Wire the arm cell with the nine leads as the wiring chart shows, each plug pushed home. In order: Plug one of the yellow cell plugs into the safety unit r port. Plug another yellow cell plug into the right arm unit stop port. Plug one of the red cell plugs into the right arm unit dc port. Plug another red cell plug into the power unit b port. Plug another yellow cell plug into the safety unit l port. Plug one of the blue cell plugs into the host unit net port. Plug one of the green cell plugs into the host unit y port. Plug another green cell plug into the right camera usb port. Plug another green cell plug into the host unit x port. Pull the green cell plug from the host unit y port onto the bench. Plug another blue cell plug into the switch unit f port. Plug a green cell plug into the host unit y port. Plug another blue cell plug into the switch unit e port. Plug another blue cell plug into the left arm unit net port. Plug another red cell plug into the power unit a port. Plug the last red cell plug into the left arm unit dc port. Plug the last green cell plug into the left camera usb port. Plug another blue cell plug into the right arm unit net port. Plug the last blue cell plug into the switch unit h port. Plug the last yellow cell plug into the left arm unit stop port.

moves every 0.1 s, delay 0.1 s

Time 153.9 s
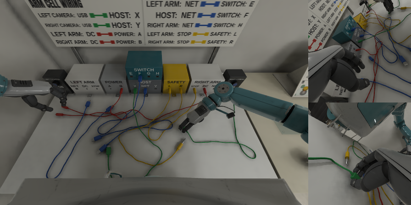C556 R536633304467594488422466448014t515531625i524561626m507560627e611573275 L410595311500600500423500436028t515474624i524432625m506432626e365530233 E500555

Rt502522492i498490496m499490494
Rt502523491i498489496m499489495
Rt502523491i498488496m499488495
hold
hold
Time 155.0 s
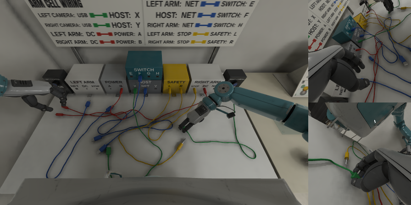C556 R536630304467594488422466448012t516534624i524561625m506560625e612571275 L410595311500600500423500436028t515474624i524432625m506432626e365530232 E500555

R493468506502505498500
R486468514502507496500
R479472522503509494500
R472481527504510493500
R469490530504512493500
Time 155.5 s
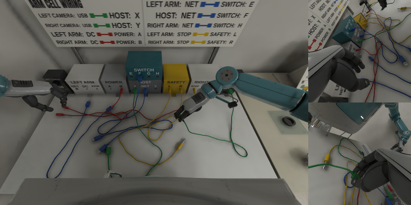C556 R529617312473596496414474457012t516534624i524561625m506559625e612565278 L410595311500600500423500436028t515474624i524432625m506432626e365530233 E500555

R468496532503512493500e476492525
R468498533503512492500
R468500533504512492500
R468502533503512492500
R471506534503511493500
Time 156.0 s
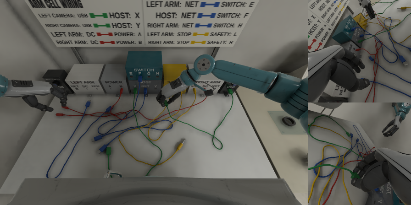C556 R512615329488599506404490476012t516534624i524561625m506559625e599562291 L410595311500600500423500436028t515474624i524432625m506432626e365530233 E500555

R475510534502510493500
R481514532502508495500
R488517527501506496500
R494517520501503498500
R498514515
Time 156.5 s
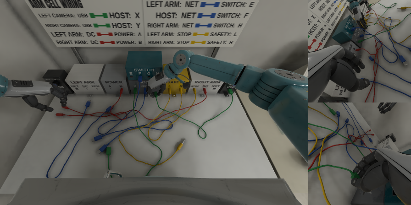C556 R502622346499600508401500490012t516534624i524561625m506559625e580562300 L410595311500600500423500436028t515474624i524432625m506432626e365530233 E500555

R500508508
Rt501522491i497487495
hold
hold
R502501500505501500500e509496500
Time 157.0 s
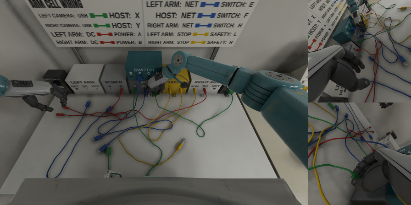C556 R502624349499600509401500490011t515534623i523560625m506560625e575563300 L410595311500600500423500436028t515474624i524432625m506432626e365530233 E500555

R503501501510501500500
R502500502
R500500503502500500500
R499500505
R500500506
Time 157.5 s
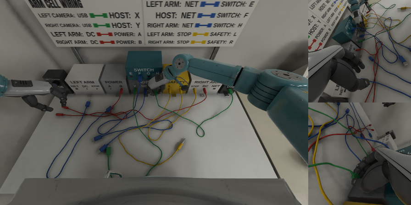C556 R503624350499598518400501491011t515534623i523560625m506560626e579562300 L410595311500600500423500436028t515474624i524432625m506432626e365530233 E500555

R500500506
R500500506
hold
hold
hold
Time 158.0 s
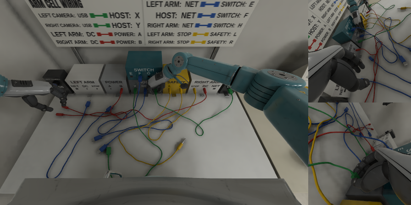C556 R503624352499598518400501491011t516534623i523561625m506559626e577562301 L410595311500600500423500436028t515474624i524432625m506432626e365530233 E500555

R501500504
R501500505
hold
Rt500521492
R501500504
hold
Rt500525490i498485494m500486493
R501500507t501529487i498483493m500484492
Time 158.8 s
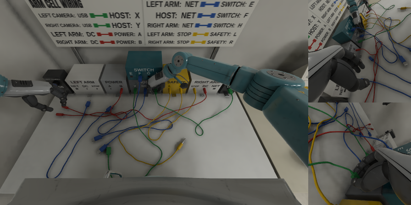C556 R503624353499598517400501491011t516534623i523561625m506559625e576562301 L410595311500600500423500436028t515474624i524432625m506432626e365530233 E500555

R501500510501500500500t501530487i498482493
R502500511t501530486
R502500511501500500500
R502500509
hold
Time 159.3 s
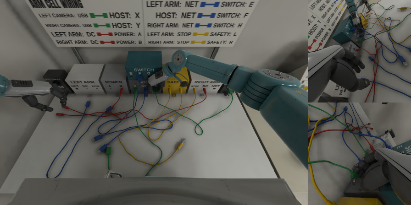C555 R503624355499599517401501490011t518534623i524561625m509559625e574563301 L410595311500600500423500436028t515474624i524432625m506432626e365530233 E500555

hold
R501500501 L500503504
R501500495 L501506507500502500500
R500500495 L501509510500505500500
Rt500523491i497487495m497488494 L501510511500506500500
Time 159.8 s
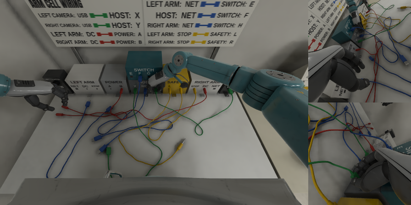C556 R503624353499598519400501490011t516534623i524560625m508559625e576563300 L410596312500600500422500438028t515474624i524432625m506432626e365531233 E500555

R500499498t501508498i499496499m499496499 L500511512500508501500
R500497499t501500500i500501500m501500500 L501511513501509501500
R502489496t502499500i501502500m501501500 L501511513501509500500
R505478490t501499499i501502499m501502499 L501510512501509500500
R518471484499502500500t501498499i500502499m500502499 L501510511500510501500
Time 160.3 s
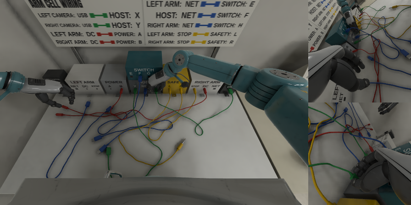C556 R503621352499598518400501490014t516533624i524562626m508561626e577562300 L410602319500600501413501450028t515474624i524432625m506432626e365544241 E500555

R532471479498506500500t500493500i500506500m500508500e545480490 L500510511500510501500
R546477475498510500500t499494501m499507500e555480481 L501510511501509500500
R554482473497513500500t499495501m498505500 L501510511501509500500
R558485472495515501500t499498501 L501510511501510501500
R560487473495517501500 L501510511501510501500
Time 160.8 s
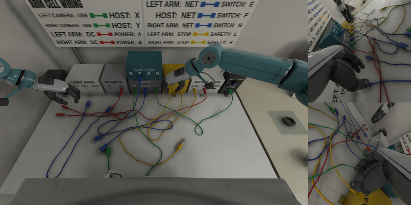C556 R528608338502599515400500510028t516526624i524568625m507568625e607552289 L411608326500600502405501469028t515474624i524432625m506432626e369556252 E500555

R561488473495519501500 L500510511501509501500
R561488473495519501500 L500510511500509501500
R560488473495519501500e538485446 L501510511500509500500
R560488473495519502500e533483442 L501510512501510500500
R561488473495518502500e527482440 L501512513501510501500
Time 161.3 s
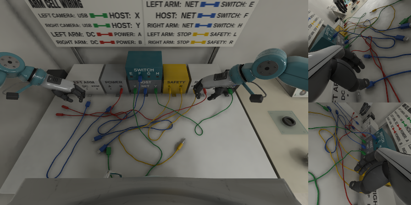C556 R556602325503600507408500540028t516525624i524568625m507569625e626546267 L411613331500600503401501484028t515474624i524432625m506432626e374562259 E500555

R561488474496517502500 L501513513501509501500
R555488476497514502500 L501511513501507500500
R547490479497510501500 L500509511501506500500
R537493484497507501500 L500507509500505500500
R527495489498505501500 L500506507500503501500
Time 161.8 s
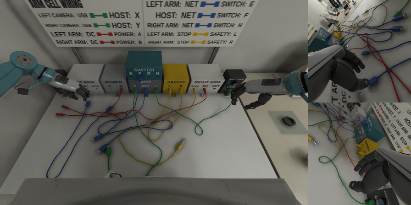C556 R585596312500600501421499562028t516525624i524568625m507569625e636539237 L411619338501600505400501499028t515474624i524432625m506432626e380566268 E500555

R515497494
L500501501
L500500500500500500500
hold
L500503500i500499500m501501499
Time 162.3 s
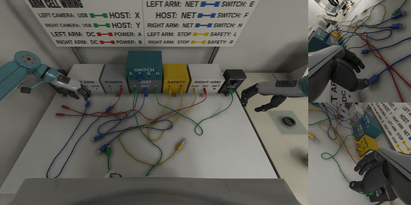C556 R590595310500600500423500564028t516525624i524568625m507569625e636537230 L411620339500600504400500501028t515474624i524432625m506432626e382567271 E500555

L501515500i500501500e502502500
L502528499501500500500i500501500m500501500
L501529499
L500524500
L500517500
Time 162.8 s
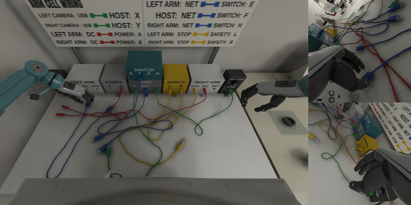C556 R590595310500600500423500564028t516525624i524568625m507569625e636537230 L412630339500600505400500501027t515474624i524433625m506433625e384570271 E500555

L500512500t500498500i500502500m500503500
L500506500t500495500i500504500m500505500
Li500504500m500505500
L500502500t500496500i500504500m500505500
Lt500496500i500505500m500505500
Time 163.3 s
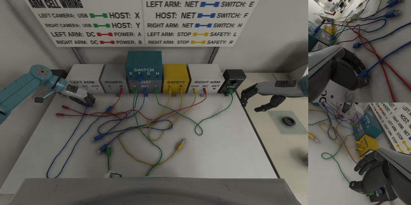C556 R590595310500600500423500564028t516525624i524568625m507569625e636537230 L412634339500600505400500501019t515470624i524436625m506437625e386572272 E500555

L499502500t500496500m500505500
Lt500496500i500505500m500506500
Lt500501500i500505500m500500499
Li500505500
Lt500493498i499502499m500505498
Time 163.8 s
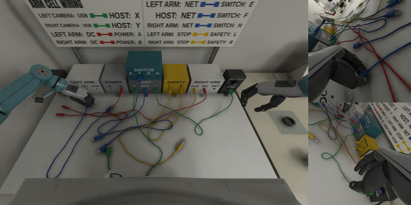C556 R590595310500600500423500564028t516525624i524568625m507569625e636537230 L412634339500600506400500501014t515470625i524440626m506441626e386572272 E500555

Lt501482495i498506498m500510497
L498501499t503474491i498509496m499513495
L499491499t503474490i498511496m499513494
L500478498i498512495m499514493
L505464498
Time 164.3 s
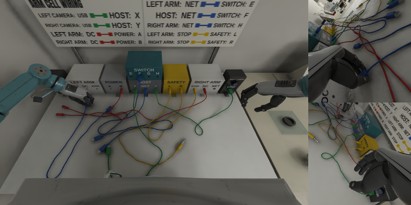C556 R590595310500600500423500564028t516525624i524568625m507569625e636537230 L412630338500600505400500501010t516467624i523441625m506442626e384570270 E500555

L512456497
L526457497
L540462499e499490506
L551472501499501499500
L557481501
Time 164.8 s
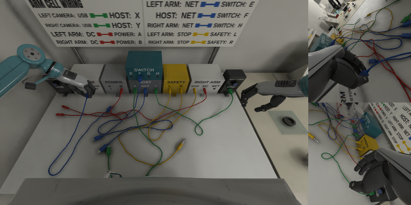C556 R590595310500600500423500564028t516525624i524568625m507569625e636537230 L425611338500600506400499501010t516467624i523441625m507442626e381565271 E500555

L559486502
L560487502500501500500
L561488502
L560489504
L552492510e530499525
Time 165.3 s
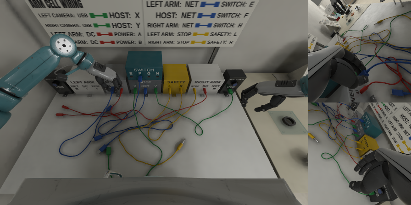C556 R590595310500600500423500564028t516525624i524568625m507569625e636537230 L457604338500600505400500502010t516467624i523441625m507442626e392567282 E500555

L542495515
L526500519
L513503520
L504503513t501476491i498511496
hold
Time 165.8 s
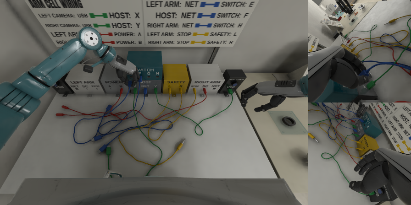C556 R590595310500600500423500564028t516525624i524568625m507569625e636537230 L473603347500600504400500503010t516467624i523441625m507442626e408567293 E500555

hold
hold
L500500505501501500500
L500499509501502500500
L500499509
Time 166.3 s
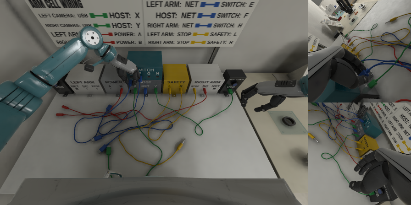C556 R590595310500600500423500564028t516525624i524568625m507569625e636537230 L473603349500600506400500504010t516467624i523441625m507442626e408567293 E500555

L500499508
L500499507501500500500
L499500506i499510496m498515492
L499500505
hold
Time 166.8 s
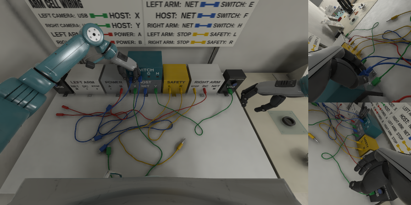C556 R590595310500600500423500564028t516525624i524568625m507569625e636537231 L473603352500600506400500505010t516467624i524441625m506442626e411566296 E500555

L499500502500500500500
hold
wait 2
L499501503
L499501504
L499500504
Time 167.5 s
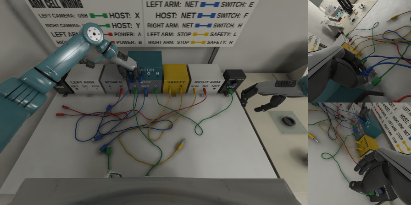C556 R590595310500600500423500564028t516525624i524568625m507569625e636537231 L473603353501600506400500505010t516467624i524441625m505442625e411565296 E500555

hold
hold
L499500506t501472488i497512495m500517491
L499500509t502468485i497514494m500519489
L498500511501500500500t501467484i497515494
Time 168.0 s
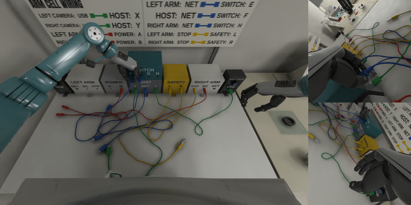C556 R590595310500600500423500564028t516525624i524568625m507569625e636537231 L474603353500600506400500505010t517467624i524441625m507442625e412565296 E500555

L498501511
L498500509501500500500t499468485
Lt502467484i497517493m502517491
hold
hold
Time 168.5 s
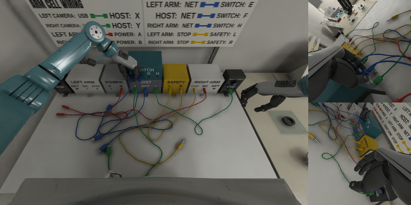C555 R590595310500600500423500564028t516525624i524568625m507569625e636537231 L474603355501600506400500507009t518466624i524440625m503443625e414565298 E500555

L498500503
L498500498
L499500497
Lt502474489i498513495m504514493
L499500500499499500500t501491497i500504498m502504498
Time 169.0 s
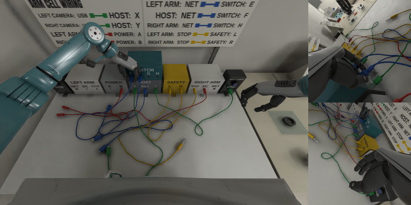C556 R590595310500600500423500564028t516525624i524568625m507569625e636537230 L474603353501600507400500507009t516466624i523441625m501443625e412565296 E500555

L499498500t501500500i500499500m499500500
L499488495t500501500i500498500m497499500
L499478490500498500500t500501499i500498500m499499499
L499473485500491500500t500502499i500498500m499499499
L500475481499483500500t500507500i500493500m501493500
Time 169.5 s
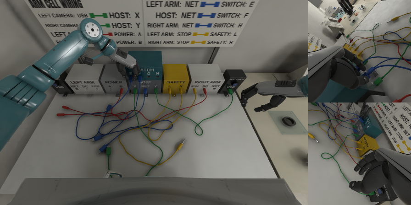C556 R590595310500600500423500564028t516525624i524568625m507569625e636537230 L473597351500600506400500504013t517468624i524439625m501441625e408563295 E500555

L499482478498476499500t499507501m503492501
L499489477497471499500m503493500e473499484
L495498480497468499500m503496500
R500500500 L491505485498467499500m503498500
L488511490498468498500t499500500
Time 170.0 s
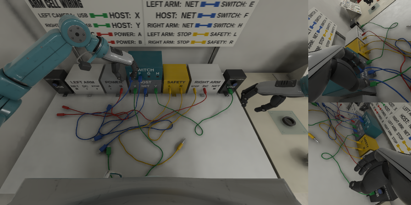C556 R590595310500600500423500564028t516525624i524568625m507569625e636537230 L472590341498600503408500461028t516475624i524432625m504433625e397563289 E500555

L486514495498468498500
L486514498498468498500
L486514500498468498500
L486514501499467498500
L487514501499467498500
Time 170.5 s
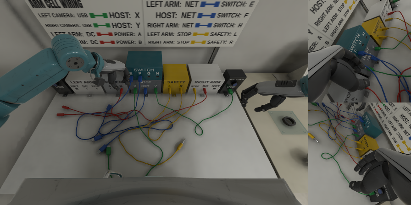C556 R590595310500600500423500564028t516525624i524568625m507569625e636537230 L465597338501600500446500416028t515475625i524432625m506432625e391567281 E500555

L488514501499468498500
L488514501499468498500
L487513501500468498500
L487513500500468498500
L486514499500468498500
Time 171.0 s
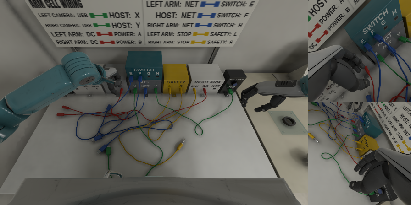C556 R590595310500600500423500564028t516525624i524568625m507569625e636537230 L458604339505600500503500400028t515475624i524432625m506432625e394574279 E500555

L486514499501468498500e512512501
L486514498501468499500e513511502
L485514497501468499500
L484515495501468499500
L484515494501468499500e511509500
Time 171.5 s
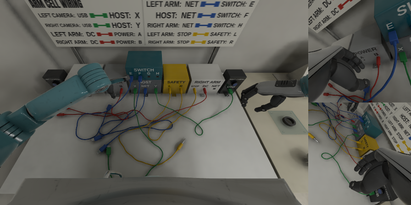C556 R590595310500600500423500564028t516525624i524568625m507569625e636537230 L449612338507600506564500423028t515475624i524432625m506432625e401583278 E500555

L485514493501471499500e498488509
L485513493501475499500e488471516
L485510493501480500500e488472513
L488508493501485500500e493482507
L493504496500492500500e496491503
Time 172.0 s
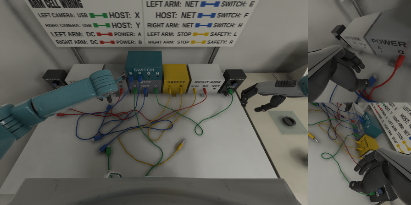C556 R590595310500600500423500564028t516525624i524568625m507569625e636537230 L442618335505599511590500457028t515475624i524432625m506432625e399575283 E500555

hold
hold
L500500500
L500501500500499500500t500497500i500502500m500503500
L501506499500496499500t500496499i500501500m500502499e502500502
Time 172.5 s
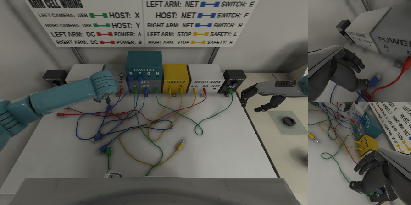C556 R590595310500600500423500564028t516525624i524568625m507569625e636537230 L440620334504599512593500463028t515475624i524432625m506432625e398573284 E500555

L502512499500493499500t501489497i500504499m500505498e505500504
L502517499500491500500t500499500i500499500m500501500e509505503
L502521499500491500500t500494499i500503500m500503500e510509501
L501523499500494500500t501490498i499505499m500505499
L501521500t500502500i500499500m500499500
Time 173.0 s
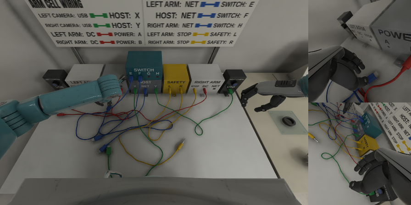C556 R590595310500600500423500564028t516525624i524568625m507569625e636537230 L441628333503599512597500476017t515468623i524435625m506436625e402576285 E500555

L500516500t499506502i500499501m500497501
L500512500t499505502i501499501m500500501
L500507500t500504501i501503501m500503501
Li500505500m500505500
L500501499t500502500i500505500m500504500
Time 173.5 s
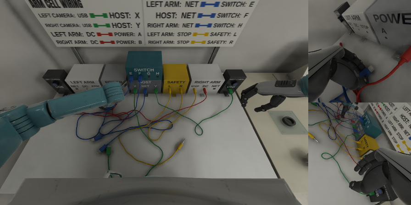C556 R590595310500600500423500564028t516525624i524568625m507569625e636537230 L441634333503599512597500477018t515469624i524436626m506437625e403578284 E500555

Li500506499m500504500
Li500506500m500504500
Li500505500m500504501
Li499500500m500504501
Lt500494499i499503499m500501500
